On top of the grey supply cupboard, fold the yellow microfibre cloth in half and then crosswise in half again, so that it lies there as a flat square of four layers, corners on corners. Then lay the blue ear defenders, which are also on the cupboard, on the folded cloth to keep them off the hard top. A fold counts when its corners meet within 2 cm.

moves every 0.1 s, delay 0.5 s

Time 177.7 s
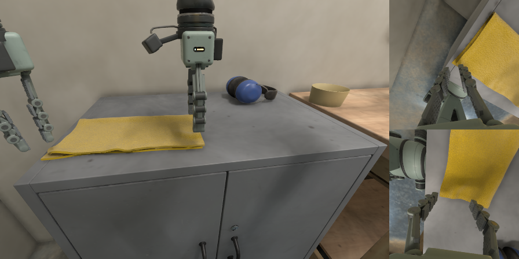C530 R500537335500600498488502599078e579485307 L425538315500600501560499580024e374487248

R550478514506509502500 L503499520500522500500e509502516
R545480513506508502497 L501499513501514500500
R534485510505506501500 L500500506501506500500
R521490507503504500500 L500500502501502500503
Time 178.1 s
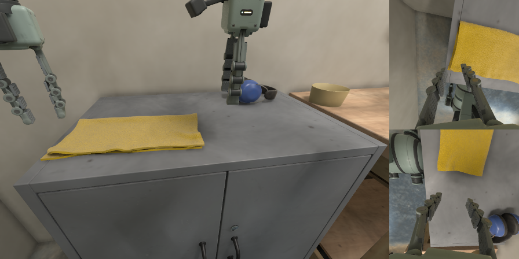C530 R520525341498600508502492600060e595485298 L426532326500600499589500546040e379485257

R509496503 L500500500500500500503
R503499501501501499500 L500500500500500500503
R500500500 L500500500500500500503
hold
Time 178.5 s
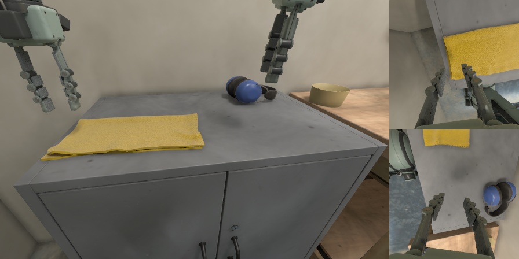C530 R542516347496598517516483597050e607488289 L427531335500600499599500514040e383486264

hold
hold
hold
hold
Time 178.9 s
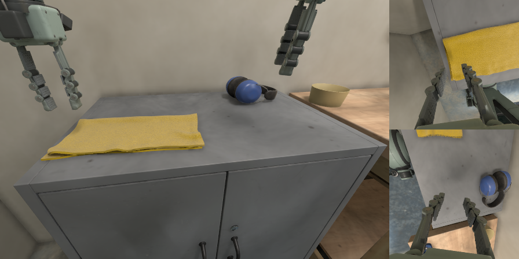C530 R548513348497598521520480596050e609489287 L427531336500600500599500512041e383486265

L502515498500503500500
L504529496500506500500
L503531497500505500500
L501525499e495506499
L500521499
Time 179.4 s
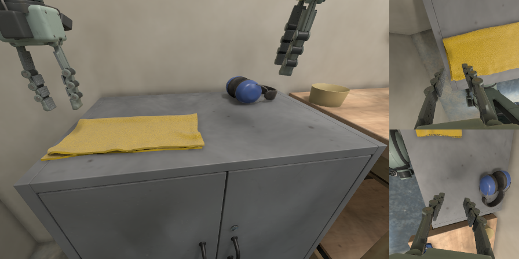C530 R548513348497598521520480596050e609489287 L427531336500600500599500512043e383486265

L500518499
L499514500
L500509500500500500489
L501505500
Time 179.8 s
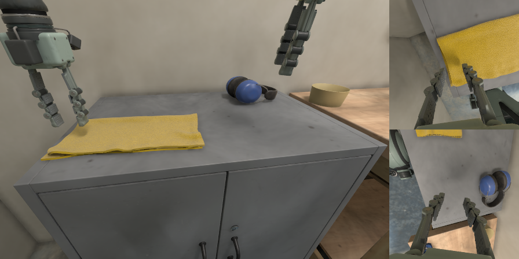C530 R548513348497598521520480596050e609489287 L429542334500600500600500506043e381490265

L501504500500500500490
L502504501
L503503501500500501490
L503504500499500501490
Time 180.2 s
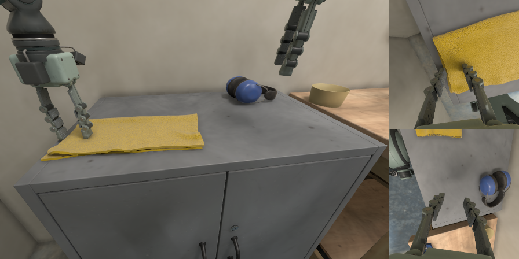C530 R548513348497598521520480596050e609489287 L429549334500600500600500506043e379493265

L504504500499500501490
L505503501500500501490
L504504500500500501490
L504504500500500500490
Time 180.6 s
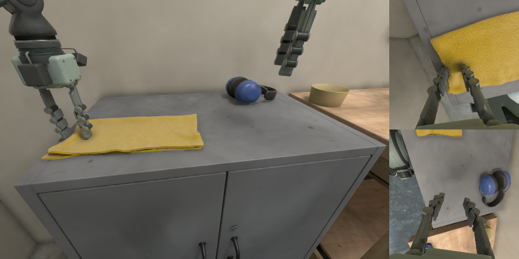C530 R548513348497598521520480596050e609489287 L430549335501600500600499506033e379493265

L504504501499500500490
L503504500499500500490
L501504500500500500493
L500504500500500500493
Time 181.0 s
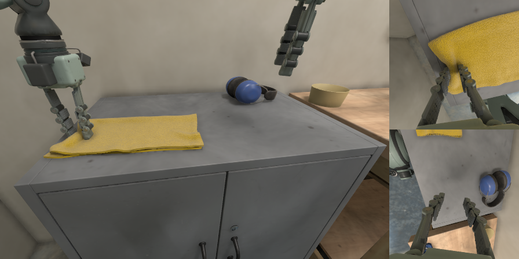C530 R548513348497598521520480596050e609489287 L431549335500600500600500506023e380492266

L501504500499500500493
hold
L500504500500500501494
L499504500500500501495
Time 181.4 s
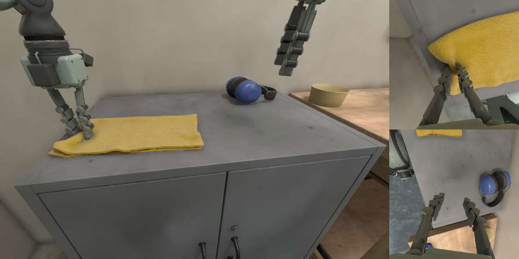C530 R548513348497598521520480596050e609489287 L433549335500600500600500506014e381492267

L499504500499500500495
L499504500499500500495
hold
hold
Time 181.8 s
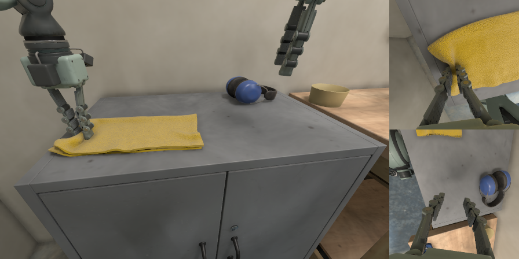C530 R548513348497598521520480596050e609489287 L433549335501600500600499506010e381492267

hold
hold
hold
hold
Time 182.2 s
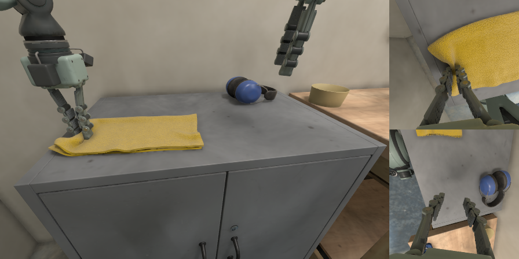C530 R548513348497598521520480596050e609489287 L433549335501600500600499506009e381493267

L507488501500500503500
L514473502499500506500e520480508
L520465503500500507500e527475510
L523466503500501506500e528477510
L525469503500501506500
L527472504500500506500
L530476504500500506500
L531480504500500506500
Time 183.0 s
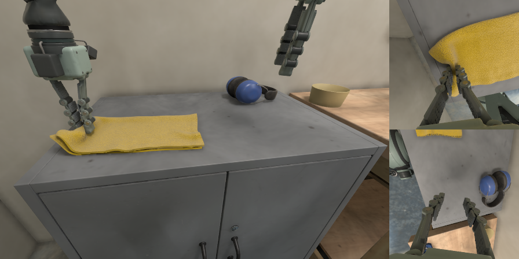C530 R548513348497598521520480596050e610489287 L436544335496600500600504506008e385488269

L532485504499500506500e536486512
L533490504500500506500e538488512
L533496504500501506500e536493512
L531500504500501505500e534497511
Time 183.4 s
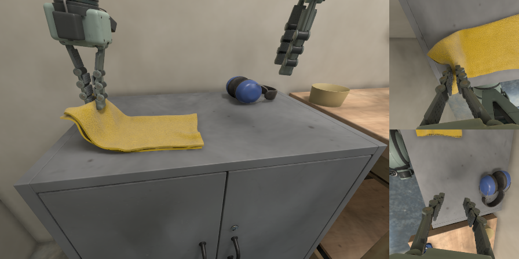C530 R548513348497598521520480596050e609489287 L447530336487599500599513505008e398479274

L519501503500500503500
hold
hold
hold
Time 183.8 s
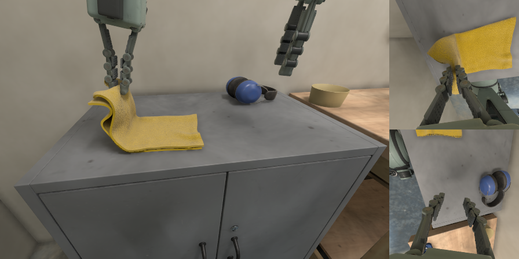C530 R548513348497598521520480596050e609489287 L461523338478598499597522505008e414474280

hold
hold
L500500500
hold
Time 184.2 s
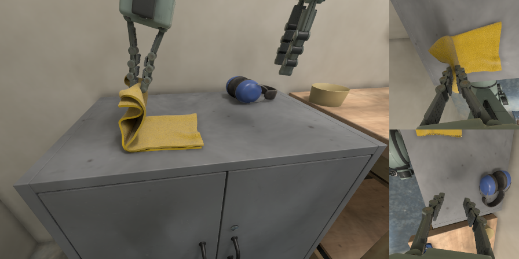C530 R548513348497598521520480596050e609489287 L469522339473596498596527505008e424473283

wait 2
L513505501500499503500
L526511501499498506500
L531516501499497507500
L528520502500498506500
L524523502500499506500e529506509
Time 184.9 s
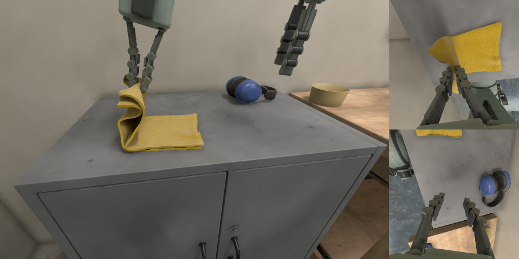C530 R548513348497598521520480596050e609489287 L469523339474596499596527505008e423473283

L521524502500499505500e527507508
L517523502500499505500
L513522501500500504500
L510519501500501503500
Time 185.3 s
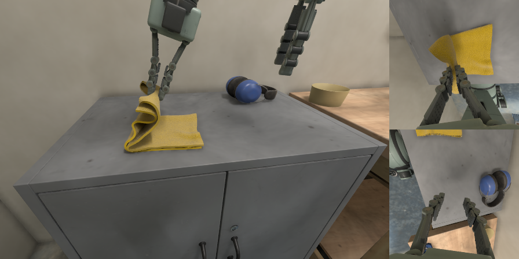C530 R548513348497598521520480596050e609489287 L480528340466594497594534507008e433474287

L507514501500500502532
L503507501500500501500
L501502500
hold
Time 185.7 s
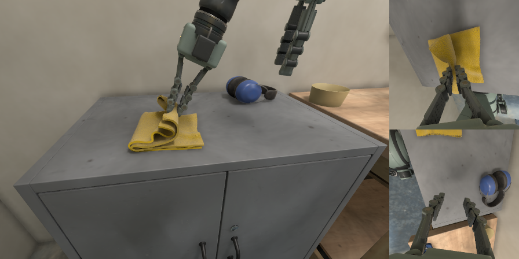C530 R548513348497598521520480596050e609489287 L488538341459591496591542508008e445478291

hold
hold
L501500500
L506500502500500496500
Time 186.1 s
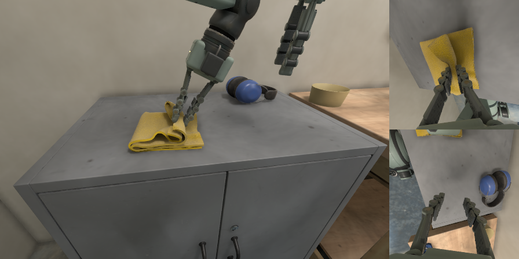C530 R548513348497598521520480596050e609489287 L491543341456590496590544508016e449481293

L513500503501500492500
L520499504501500488500
L525499505501500486500e497501501
L527500506502500484500
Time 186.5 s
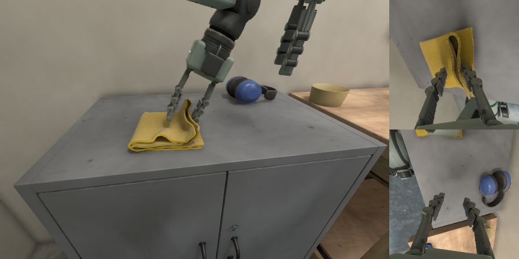C530 R548513348497598521520480596050e609489287 L491543341456590496590544508040e449481293

L525497506503500484500
L513475503505500486500
L499453498509501488500e471478483
L479452490510501490500e455474476
